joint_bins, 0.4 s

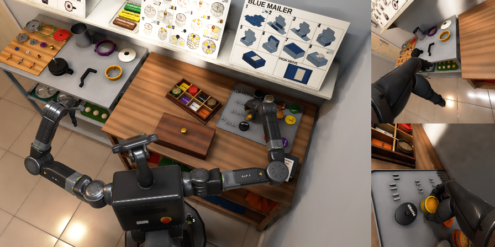R joints 79 94 -57 92 100 -61 -13, 479 -549 47, 0 0 -100, 99 17 0, 44, tips 15 16 124, 24 74 125, 6 75 125, -10 40 62, -21 39 56. L joints 97 58 -30 110 75 -115 38, 479 327 229, 0 0 -100, -100 0 0, 96, tips 15 12 123, 21 -106 124, 4 -106 125, -13 -107 122, -28 -104 102. Torso joints 129. Base. Camera -338 -150 1471, 49 -3 -87, -11 -99 -3

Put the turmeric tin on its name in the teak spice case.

145 98 153 132 94 88 169 77 128 128 128 128 128 128 128 128 128 128 128 126 128 128 127 128 128 128 128 128 128 128 255 128 128 128 128 128 128 128 128 128 128 128 128 128 128 128 128 128 128 128
